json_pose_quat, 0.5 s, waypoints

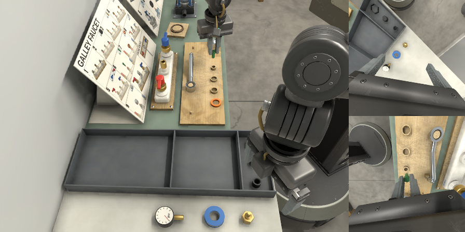R 406 -289 103, 0 0 -100, 97 -26 0, 15. L 602 250 238, 0 0 -100, 0 100 0, 110. Camera 838 406 761, -22 -58 -78, -90 42 -7
{"right": {"position": [0.406, -0.289, 0.103], "rotation": [0.001, 0.793, 0.609, 0.001], "gripper": 0.015}, "left": {"position": [0.602, 0.250, 0.238], "rotation": [0.000, 0.000, -1.000, 0.000], "gripper": 0.110}}

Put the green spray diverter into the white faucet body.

{"right": {"position": [0.463, -0.302, 0.164], "gripper": 0.010}, "left": {"position": [0.602, 0.250, 0.239], "rotation": [0.000, 0.001, -1.000, 0.000]}}
